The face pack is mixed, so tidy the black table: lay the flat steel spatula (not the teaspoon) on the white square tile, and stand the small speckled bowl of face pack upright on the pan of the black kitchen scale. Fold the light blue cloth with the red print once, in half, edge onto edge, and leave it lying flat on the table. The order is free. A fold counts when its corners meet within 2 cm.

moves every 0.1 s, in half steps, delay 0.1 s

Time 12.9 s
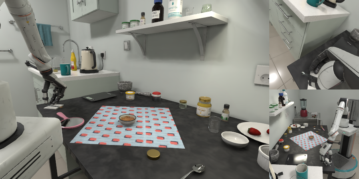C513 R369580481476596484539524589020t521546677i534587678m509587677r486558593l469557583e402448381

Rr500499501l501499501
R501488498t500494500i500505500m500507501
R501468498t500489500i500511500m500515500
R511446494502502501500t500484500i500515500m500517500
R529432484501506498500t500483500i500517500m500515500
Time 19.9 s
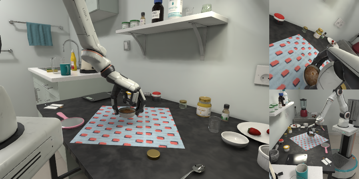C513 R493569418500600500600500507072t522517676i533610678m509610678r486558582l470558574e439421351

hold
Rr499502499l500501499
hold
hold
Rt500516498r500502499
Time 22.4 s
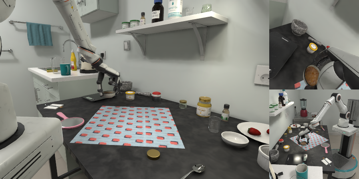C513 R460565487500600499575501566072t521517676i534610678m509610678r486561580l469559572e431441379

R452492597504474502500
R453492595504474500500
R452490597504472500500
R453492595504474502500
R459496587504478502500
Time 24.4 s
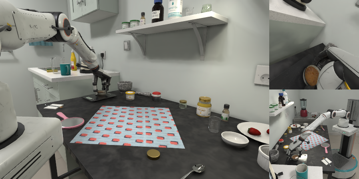C513 R438576531500600500543500590072t521517676i534610678m509610678r486561580l469559572e427482399

R502494496
hold
hold
hold
R501498498t500512499i500494499m500493499
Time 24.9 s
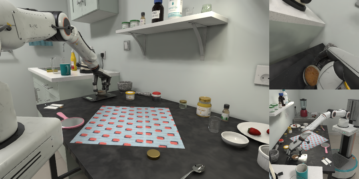C513 R439576531500600500543500590072t521517676i534610678m509610678r486561580l469559572e427481399

Rt500504500i500498500m500498500
Rt500499500i500501500m500501500
Rt500499500i500502500m500501500
Rt500499500i500502500m500502500
Rt500498500i500502500m500502500
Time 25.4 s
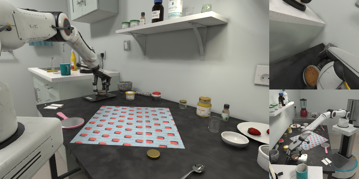C513 R439576531500600500543500590076t521515676i534612678m509612678r486561580l469559572e427482399

Rt500495500i500507500m500507500r500499502l500499502
Rt500491500i500512500m500512500r500500505l500500504
Rt500494500r500499506l500499505
Rt500498500r500495506l501497508
Rr500496506
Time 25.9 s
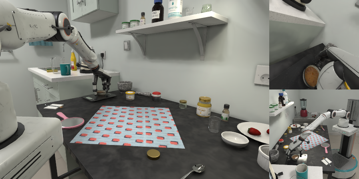C513 R439576531500600500543500590096t521507676i534624678m509624678r486560585l469558577e427482399

Rr500499507l501498504
Rl501500502
Rl501500502
Rr500500501
hold
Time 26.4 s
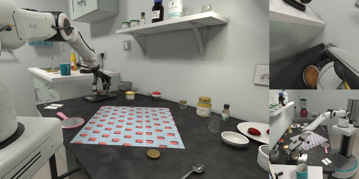C513 R439576531500600500543500590096t521508676i534624678m509625678r486557593l470556584e427482399

hold
R501478498
R502456496
R505430489500502500500
R513424475498506499500t500504500i500497500m500497499
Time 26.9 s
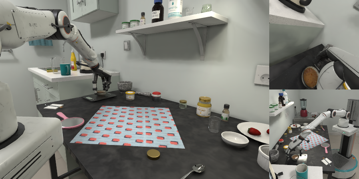C513 R439570531500600500544500590096t521508676i534624678m509625678r486557594l470555584e427476398

R528448453500516500500t500507500i500495500m500495499
R541486428500524500500i500495500m500495500
R550506413498528499500t500504500i500495500m500495500
R554508408498530499500t500504500i500498500m500498500r500500499
R555510406498530499500t500500501r499500500
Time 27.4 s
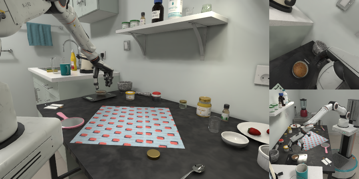C513 R448562515500600502559499580082t521515676i534618678m509618678r486557594l470555584e429454388

R556512405496530498500t500500501m500499500r500500501
R555510406496530498500i500499500r500500501
R555510406496532500500
R556510405496532500500t500500499
R555510406496530498500
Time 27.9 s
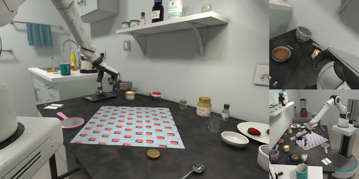C513 R462564489500600501580499560081t521515677i534617678m509617678r486557594l470556585e432440378

R555512406498530499500
R555512406498532499500
R555510406496532498500
R555510406496532498500
R556512405498530499500
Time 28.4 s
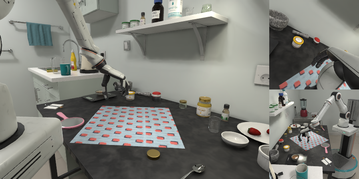C513 R476567464500600501594499535081t521515676i534617678m509617678r486557594l470556585e435433370

R555510406498530499500
R555510406496532498500
R555510406496532498500
R554510410498530499500
R550510413498528499500
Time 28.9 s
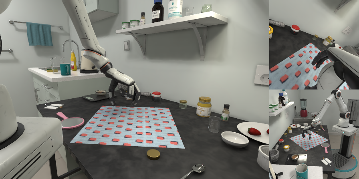C513 R490570439501600501600499507081t521515676i534617678m509617678r486557594l470556585e440428363

R540506430498524499500
R528504451498516499500
R515502472498508499500
R505500489498504499500
hold
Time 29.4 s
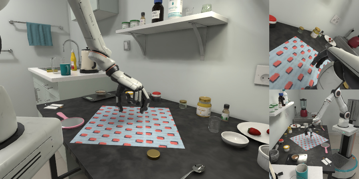C513 R498571425501600501600499492081t521515676i534617678m509617678r486557594l470556585e442427360

hold
hold
hold
hold
hold
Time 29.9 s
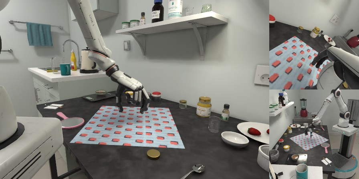C513 R498571426501600500600499491081t521515676i534617678m509617678r486557594l470556585e442427361

R501514498
R501530498
R501540498
R501538498
R501530498
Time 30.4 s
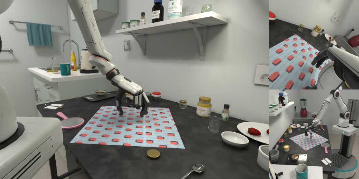C513 R498578425501600500600499491081t521515676i534617678m509617678r486557594l470556585e444431366

R501524498
R501518498
R499516497
Rt501501501
R498514495m500500501
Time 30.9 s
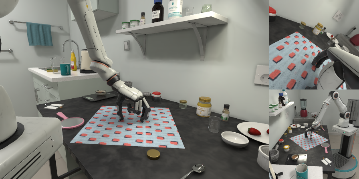C513 R498582426500600501600500491081t520515676i534617678m509617677r486557594l470556585e445433368

hold
hold
Rt501506500i500494500m500495501
Rt501511500i500489500m500489500
Rt501512500i500488500m500488500
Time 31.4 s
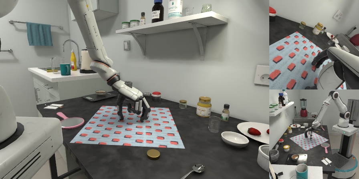C513 R498582426500600501600500491078t520515677i534613678m509615678r486557594l470556585e445433368

Rt501505500i500488500m500488500
R500516496t501498500i500488500m500489500
Rt501498500i500488500m500488500
Ri500487500m500488500
Ri500501500m500488500
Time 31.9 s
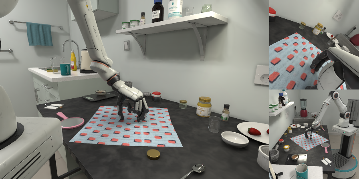C513 R499582426501600501600499491058t520516677i534596678m509595678r486557594l470556585e445433368

Rt502507500i499498499m499500500r500500499
Rt502514500i499495499m500500499r500500497l500500498
Rt502518499i499491499m500498499r500500496l501500496
Rt502519498i499491498m500495498r500500496l501501496
Rt502517498i499493499m500494499r500500496l501501496
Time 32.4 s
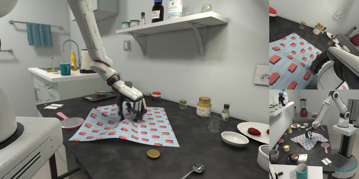C513 R498582426500600501600500491041t520525676i533588677m509588677r486557591l470556581e445433368

Rt502513498i500494499m500495499r500500496l501501496
Rt502510499i500495500m500496500r500501496
Rt501507500i500495500m500496500r500501496l500501497
Rt501506500i500496500m500497500r500501496l500501497
Rt501507500i500496500m500496500r500501496l500501497
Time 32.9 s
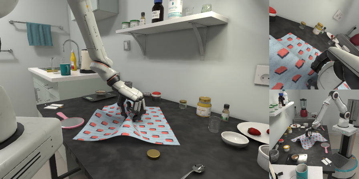C513 R498583426500600501600500491019t522539675i533579676m509580675r486558584l470558576e445433368

Rt501508499i499495499m500496499l500501497
Rt501508499i499495500m500496500r499502498
Rt500507499i500496500m500496500r499502498l500501499
Rt500506499i500497500m500497500
Rt500505500i500497500m500496500r500502499
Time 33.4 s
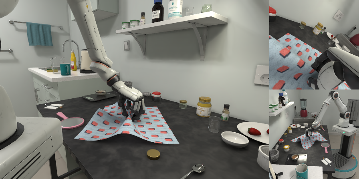C513 R498583426501600501600500491005t522547674i532572676m509573675r486560580l469559572e445433368

Rt500505500i500497500
Rt500505500i500497500m500497500
Rt500506499i500496500m499496500
Rt500507499
Ri499496499m500496499
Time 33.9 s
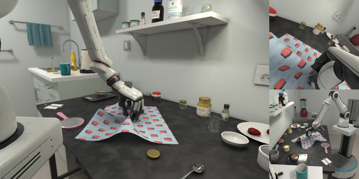C513 R498583426501600501600499491000t522549675i533568676m508569676r486561580l469559572e445433368

Rt500509498i499496499m500496499
Ri499495499
Rm500495499
Rt500510498
hold
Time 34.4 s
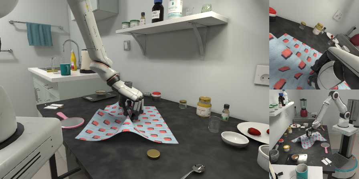C513 R498583426501600501600499491000t522549675i533567677m509567676r486561580l469559572e445433368

Rm499496498
Rt500511497
hold
hold
R498500495
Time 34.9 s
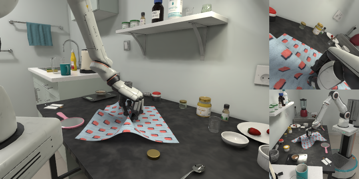C513 R498582426500600501600500491000t522549675i533567677m509567677r486561580l469559572e445433368

R496486494
R493470497
R487454499
R476436500499500502500
R467420500
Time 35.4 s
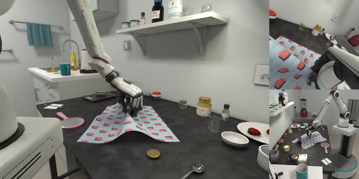C513 R496575426501600500600499491000t522549675i533567677m509567677r486561580l469559572e442428362

R461406500500500504500
R459402499
R458398501498500504500
R455400502498500505500
R458404501499500506500
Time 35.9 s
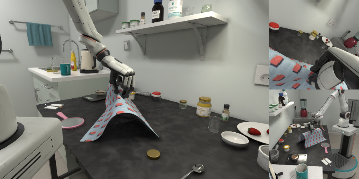C513 R485550427499600501600501491000t522549675i533567677m509567677r486561580l469559572e433417345

R462412501
R471430500
R480454500498500504500
R491478500
R496492498
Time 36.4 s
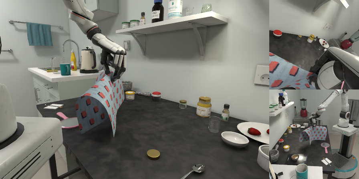C513 R477531427497600501600503491000t522549675i533567677m509567677r486561580l469559572e430414336

hold
hold
hold
hold
hold
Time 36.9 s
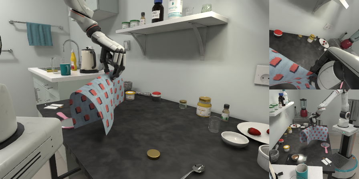C513 R477531427496600500600504491000t522549675i533567677m509567677r486561580l469559572e430414336

hold
hold
hold
hold
hold
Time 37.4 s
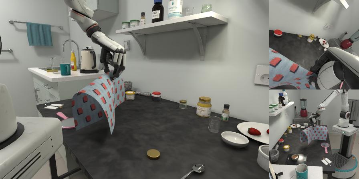C513 R477531427496600500600504491000t522549675i533567677m509567677r486561580l469559572e430414336

hold
hold
hold
hold
hold
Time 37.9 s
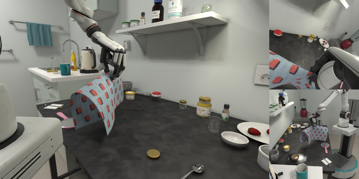C513 R477531427496600500600504491000t522549675i533567677m509567677r486561580l469559572e430414336

hold
hold
hold
hold
hold
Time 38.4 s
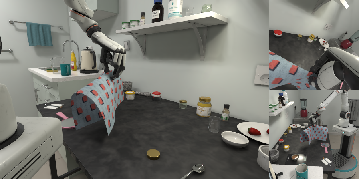C513 R477531427496600500600504491000t522549675i533567677m509567677r486561580l469559572e430414336

hold
hold
hold
hold
hold
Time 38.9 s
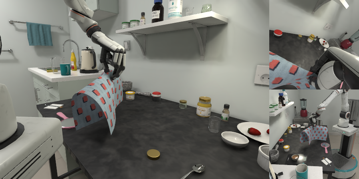C513 R477531427496600500600504491000t522549675i533567677m509567677r486561580l469559572e430414336

hold
hold
R516512498501500507500
R534526498501500513500
R553540495502500521500
